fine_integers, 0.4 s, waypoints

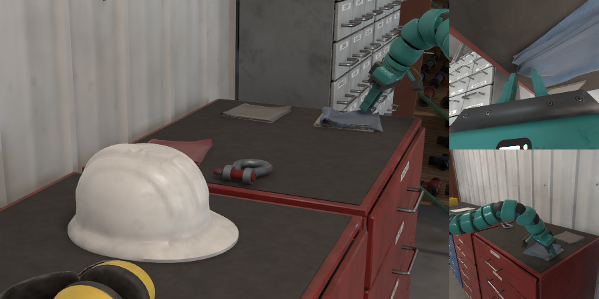R 31 -954 34, 28 -43 -86, 84 54 0, 29. Camera 1074 579 458, -36 -89 -29, -93 38 1
3147,-95402,3422,12663,23280,-3418,2923

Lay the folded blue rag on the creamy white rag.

3166,-95374,3441,12645,23279,-3461,2123
